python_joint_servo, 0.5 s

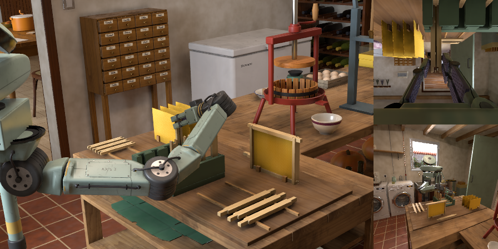R joints -3 79 -62 69 -53 80 120, 599 512 996, -62 67 -41, -74 -68 1, 29. Torso joints 613. Base. Camera 782 -1308 1583, -8 95 -31, 100 7 -5
arm.servo_j([-0.059, 1.380, -1.083, 1.204, -0.926, 1.391, 2.089])
arm.gripper.move(0.029)
torso.move(0.613)
base.move(0.000, 0.000, 0.000)

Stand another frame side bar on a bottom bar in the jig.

arm.servo_j([-0.102, 1.487, -1.076, 1.186, -0.934, 1.458, 2.044])
